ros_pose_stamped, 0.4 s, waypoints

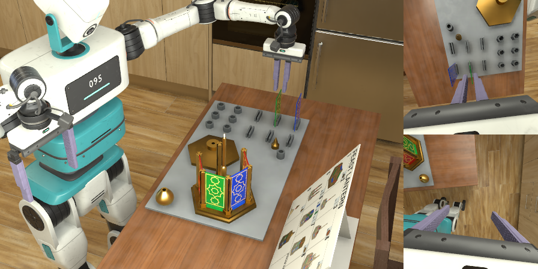R 274 -290 1167, 0 0 -100, 0 -100 0, 128. L 434 556 1033, 0 0 -100, -97 -24 0, 18. Base. Camera 1096 -835 1997, -46 65 -61, 82 57 -1
right_pose: {position: {x: 0.2742, y: -0.2904, z: 1.1671}, orientation: {x: -1.000, y: 0.000, z: 0.000, w: 0.000}}
right_gripper: {position: 0.1280}
left_pose: {position: {x: 0.4344, y: 0.5563, z: 1.0332}, orientation: {x: 0.787, y: -0.617, z: -0.002, w: 0.001}}
left_gripper: {position: 0.0180}
base: {forward: 0.0000, left: 0.0000, turn_left: 0.000}

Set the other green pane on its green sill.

right_pose: {position: {x: 0.2741, y: -0.2909, z: 1.1671}, orientation: {x: -1.000, y: 0.000, z: 0.000, w: 0.000}}
left_pose: {position: {x: 0.4341, y: 0.5551, z: 0.9937}, orientation: {x: 0.788, y: -0.616, z: -0.001, w: 0.000}}
base: {forward: 0.0002, left: 0.0000, turn_left: 0.000}
